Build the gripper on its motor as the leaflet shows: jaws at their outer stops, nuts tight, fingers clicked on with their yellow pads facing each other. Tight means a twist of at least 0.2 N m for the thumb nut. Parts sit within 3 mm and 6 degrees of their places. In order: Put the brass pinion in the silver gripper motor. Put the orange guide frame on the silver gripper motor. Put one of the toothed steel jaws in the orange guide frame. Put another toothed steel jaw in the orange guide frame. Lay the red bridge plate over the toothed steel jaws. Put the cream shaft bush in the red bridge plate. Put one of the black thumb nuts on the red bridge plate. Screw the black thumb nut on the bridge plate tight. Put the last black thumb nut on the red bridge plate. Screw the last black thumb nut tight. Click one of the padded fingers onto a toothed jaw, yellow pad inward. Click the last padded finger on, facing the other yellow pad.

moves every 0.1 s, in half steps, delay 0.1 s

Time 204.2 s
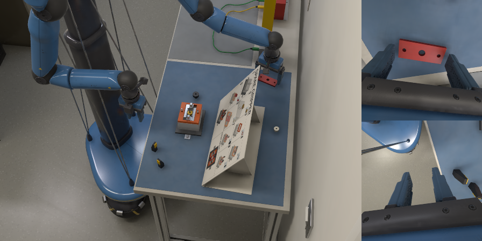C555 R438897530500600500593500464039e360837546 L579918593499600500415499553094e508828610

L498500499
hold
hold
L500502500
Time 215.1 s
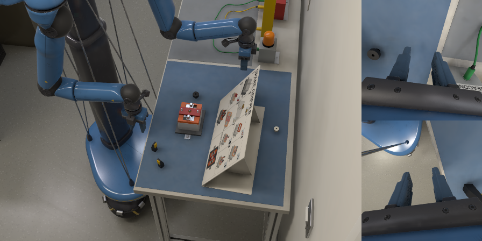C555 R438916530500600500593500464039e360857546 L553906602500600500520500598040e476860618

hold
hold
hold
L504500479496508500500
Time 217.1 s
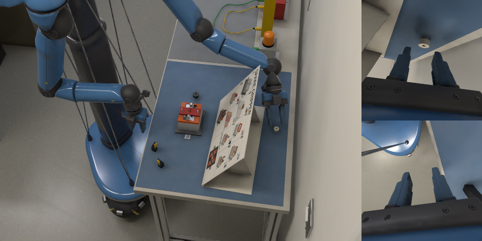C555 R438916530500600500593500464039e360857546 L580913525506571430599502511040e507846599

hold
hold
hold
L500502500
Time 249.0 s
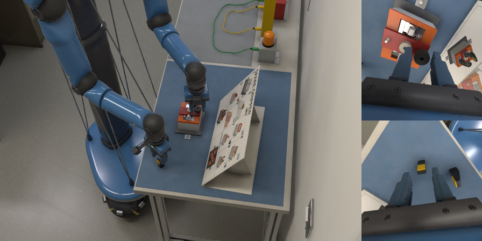C555 R462906488499600500429500571039e397842534 L501898539500600500599500515036e465842611

L500500500500384500500
L500500500500382500500
L500500500498382499500
L500498500498384499500
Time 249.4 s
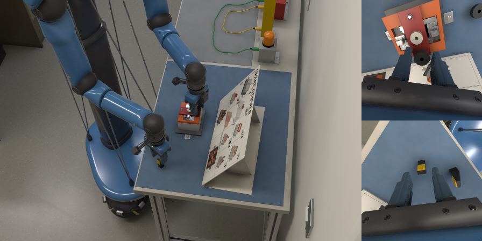C555 R462906488499600500429500571039e397842534 L500898539500600501550500587036e465842610

L500498500499384502500
L500500500499384502500
L500500500500384500500
L499500502500384500500
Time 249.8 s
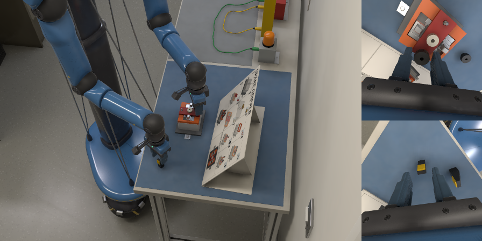C555 R462906488499600500429500571039e397842534 L500898539500600500464500593036e465842611

L500500500500382500500
L500500500500382500500
L500498500500384500500
L500498500500392500464
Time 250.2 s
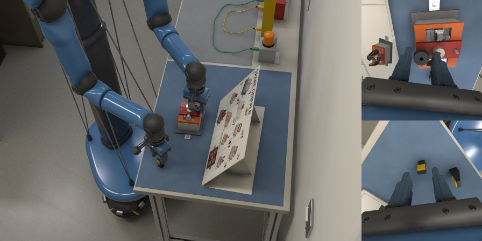C555 R462906488499600500429500571039e397842534 L501898539500600500405500531036e465842611

L500500500500432500500
hold
hold
hold
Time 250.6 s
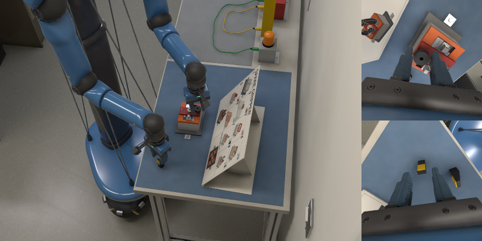C555 R462906488499600500429500571039e397842534 L501898539500600500402500479027e465842611

L499500502500500500500
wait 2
L499500502500550500500
L497500501500598500500
L497500501500614500500
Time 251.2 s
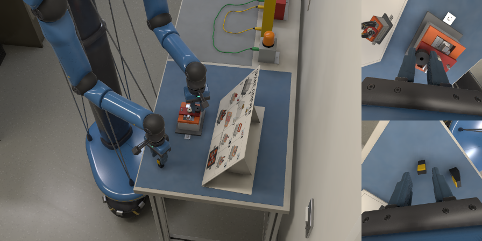C555 R462906488499600500429499571039e397842534 L501898539500600500400500494025e465842611

L499500502498618499500
L499500502498618499500
L499500502500616500500
L500500500501616498500
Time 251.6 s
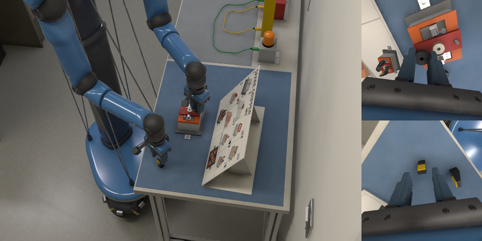C555 R462906488499600500429499571039e397842534 L501898539500600499432500574025e465842611

L500500500500616500500
L500500500500616500500
L497500501500616500500
L497500501500618500500
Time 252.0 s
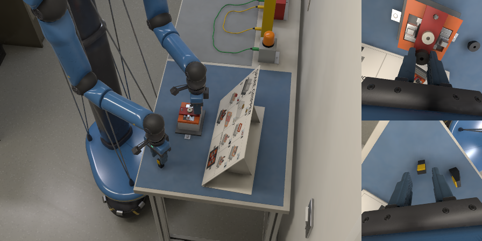C555 R462906488499600500429500571039e397842534 L501898539500600500514501599024e465842611

L497500501500618500500
L500500500500616500500
L500500500500616500500
L498500499500616500500
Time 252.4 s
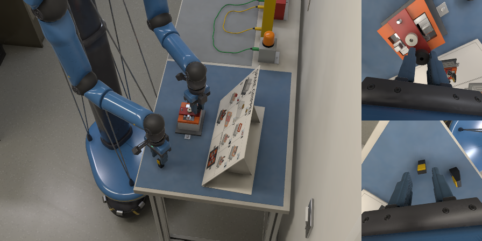C555 R462906488499600500429499571039e397842534 L501898539499600500586501551024e465842611

L498500499500618500500
L498500499500618500500
L497500501500616500500
L497500501498616499500
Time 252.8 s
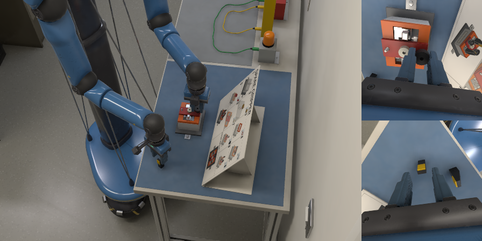C555 R462906488499600500429500571039e397842534 L501898539499600500594501465024e466842610

L497500501498618499500
L497500501500616500500
L497500501500616500500
L497500501500616500500
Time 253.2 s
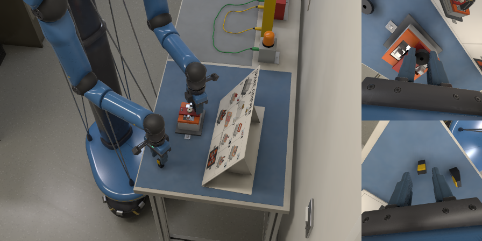C555 R462906488499600500429499571039e397842534 L501898539500600500532501405024e465842610

L497500501500616500500
L497500501500618500500
L497500501500610500512
L497500501500568500500
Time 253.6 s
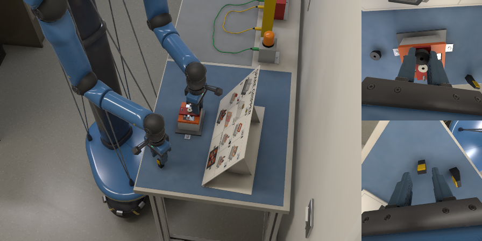C555 R462906488499600500429499571039e397842534 L501898539500600500446500416024e465842610

hold
L500500500
L500500500500492500500
L500498500500450500500
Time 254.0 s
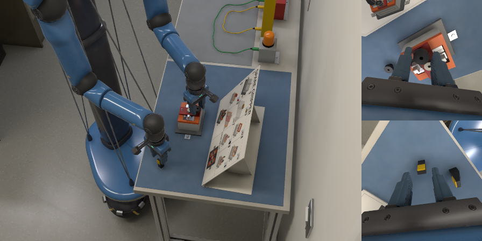C555 R462906488499600500429500571039e397842534 L500899539500600500424500435036e465842611

L500498500500406500500
L500500500500386500500
L500500500500384500500
L500500500500384500500
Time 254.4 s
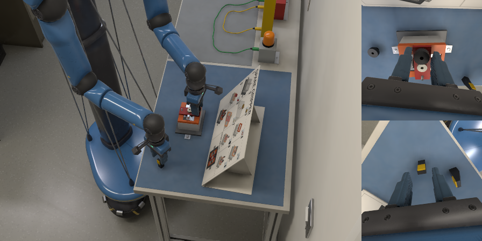C555 R462906488499600500429500571039e397842534 L500899539500600500473500404036e465842611

L500500500500382500500
L500500500500382500500
L500498500500384500500
L500498500500384500500
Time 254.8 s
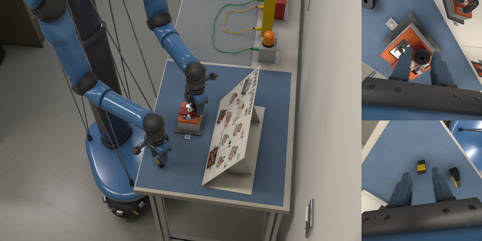C555 R462906488499600500429500571039e397842534 L500899539500600500558500418036e465842611

L500500500500384500500
L500500500500382500500
L499500502500382500500
L500500500500384500500
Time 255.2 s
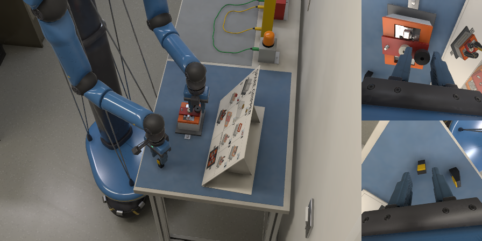C555 R462906488499600500429500571039e397842534 L500899539500600500600500494036e465842610

L500500500499384502500
L500498500499384502500
L500500500500382500500
L500500500500382500500
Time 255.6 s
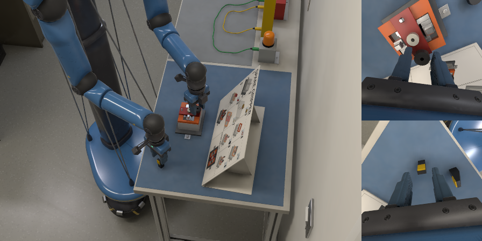C555 R462906488499600500429500571039e397842534 L500898539499600500568501573036e465842611

L500500500500384500500
L500498500500384500500
L500498500500384500500
L500500500500384500500
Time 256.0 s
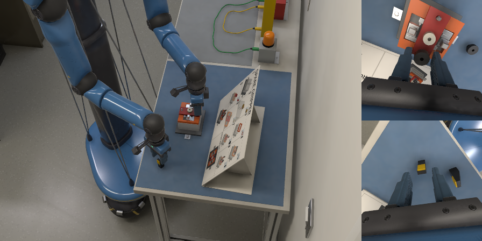C555 R462906488499600500429500571039e397842534 L501899539500600500485500599036e465842611

L499500502500384500500
L499500502500384500500
L500500500498382499500
L500500500498382499500
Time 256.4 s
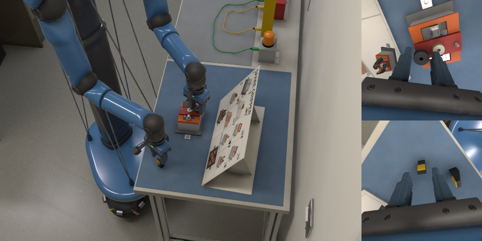C555 R462906488499600500429500571039e397842534 L500899539500600500414500551036e465842611

L500498500500392500464
L500498500500434500500
L500500500500476500500
hold
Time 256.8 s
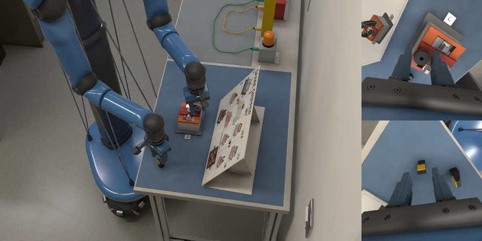C555 R462906488499600500429500571039e397842534 L501898539500600500402500480036e465842611

hold
hold
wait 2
L498500499500550500500
L498500499500600500500
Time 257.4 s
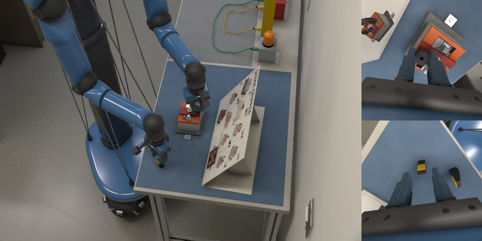C555 R462906488499600500429500571039e397842534 L501898539501600500401501483026e465842611

L498500499500616500500
L498500499502618501500
L498500499503618499500
L498500499500616500500
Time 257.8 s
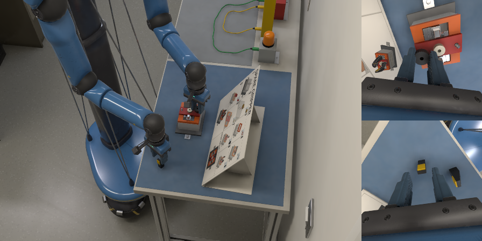C555 R462906488499600500429500571039e398842534 L501899539500600500424500565026e465842611

L498500499500616500500
L497500501500618500500
L497500501500618500500
L497500501502616501500
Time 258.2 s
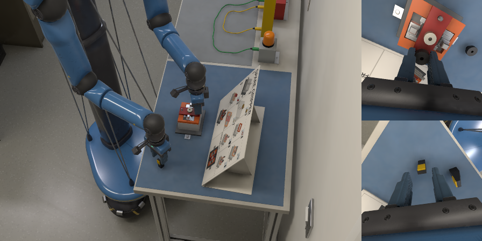C555 R462906488499600500429499571039e397842534 L501899539501600500503500600026e465842611

L497500501503616499500
L497500501503618499500
L497500501502618501500
L499500502502618501500
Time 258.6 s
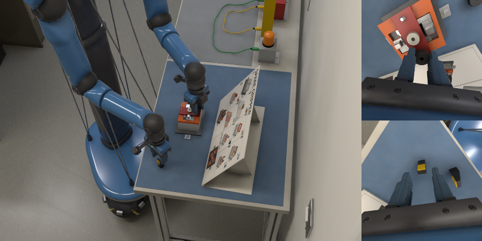C555 R462906488499600500429500571039e397842534 L501899539501600500580499560025e465842611

L499500502502618501500
L499500502501616498500
L499500502501616498500
L499500502501618498500
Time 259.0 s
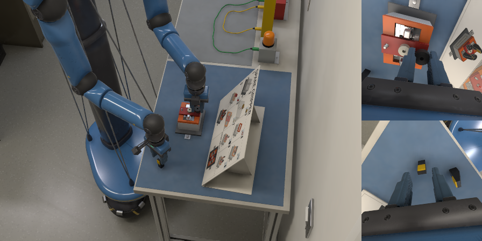C555 R462906488499600500429499571039e397842534 L501899539501600499597499475025e465842611

L500500500503616499500
L500500500503616499500
L500500500500618500500
L500500500500618500500
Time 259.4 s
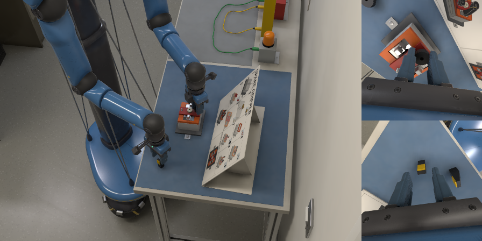C555 R462906488499600500429500571039e397842534 L501899539501600500542500409025e465842611

L500500500500616500500
L500500500500616500500
L500500500501618498500
L500500500501610498511
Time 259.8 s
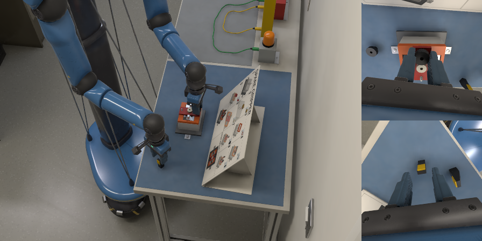C555 R462906488499600500429500571039e397842534 L501899539500600500455500410025e465842611

L500500500500568500500
hold
hold
L500500500500492500500
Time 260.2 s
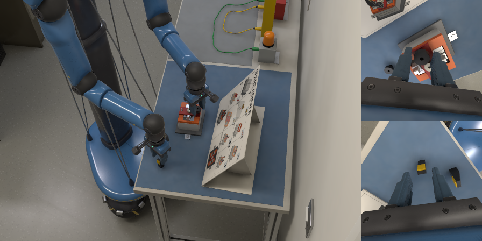C555 R462906488499600500429500571039e397842534 L501899539500600499423500436036e465842611

L500500500500452500500
L500500500500408500500
L498498499500388500500
L498498499500384500500
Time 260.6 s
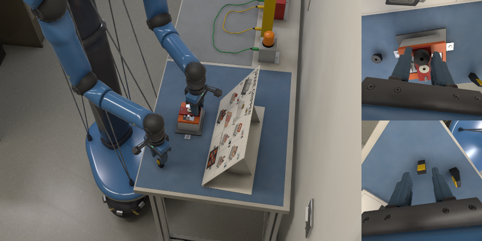C555 R462906488499600500429500571039e397842534 L501899539500600500461500408036e465842611

L500500500500384500500
L499500502500384500500
L499500502500384500500
L500500500499384502500
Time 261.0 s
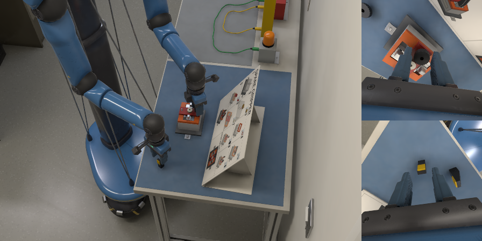C555 R462906488499600500429500571039e397842534 L500899539501600500546500411036e465842611

L500500500497386501500
L500498500500386500500
L500498500500384500500
L500500500500384500500
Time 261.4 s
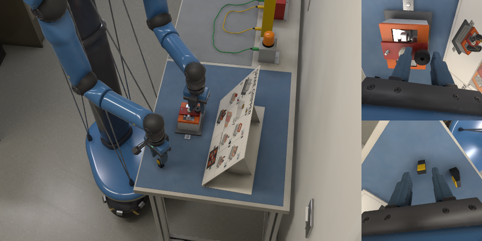C555 R462906488499600500429500571039e397842534 L501899539500600500598500479036e465842611

L499500502500384500500
L500500500500384500500
L500500500499386502500
L500500500497386501500
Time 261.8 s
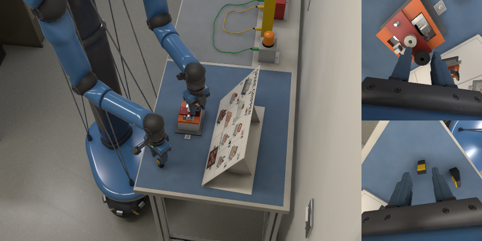C555 R462906488499600500429500571039e397842534 L500899539500600500578499562036e465842611

L499500502500384500500
L499500502500384500500
L500498500500384500500
L500498500500384500500
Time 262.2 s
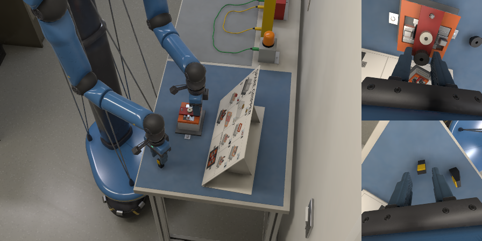C555 R462906488499600500429500571039e397842534 L500899539500600500502500600036e465842611

L500500500500384500500
L500500500498386499500
L500500500498384499500
L500500500499384502500
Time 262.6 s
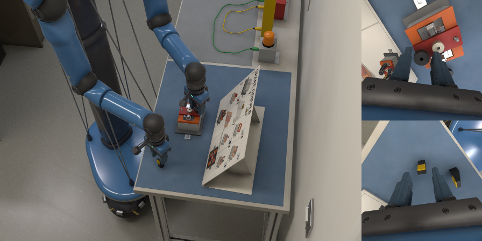C555 R462906488499600500429500571039e397842534 L501899539500600500424500565036e465842611

L500500500499384502500
L500498500500392500464
L500498500500434500500
L500500500500478500500
